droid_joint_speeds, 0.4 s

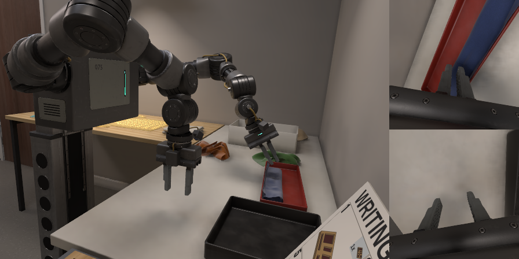R joints 110 21 -124 110 -59 9 86, 494 -177 853, 0 0 -100, 100 0 0, 50. L joints 100 17 -115 82 -55 -18 80, 711 158 869, 55 0 -83, -80 -28 -53, 11. Torso joints 656. Base. Camera 765 -765 1161, -36 91 -22, 93 38 5

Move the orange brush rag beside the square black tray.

[0.01, 0.00, 0.00, 0.00, 0.00, 0.00, 0.00, 0.55, 0.11, 0.27, 0.08, 0.39, -0.27, 0.20, 0.50, 0.83, -0.003, 0.000, 0.000, 0.000]
